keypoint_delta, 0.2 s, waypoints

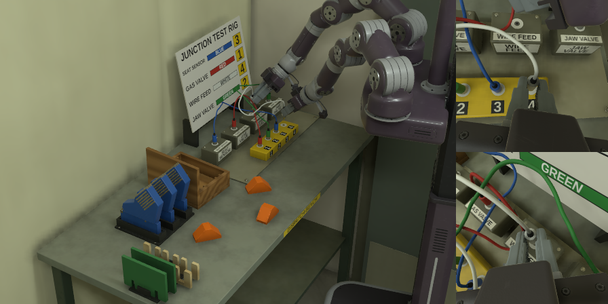R 101 1253 2444, -68 70 -20, -29 -2 96, 15. L 218 1274 2382, -52 72 47, 67 1 74, 14. Base. Camera 1381, 0 52 85, 100 0 0

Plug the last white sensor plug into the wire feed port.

R499514500496499512505500485 L501512504489498491509498512 B500500500
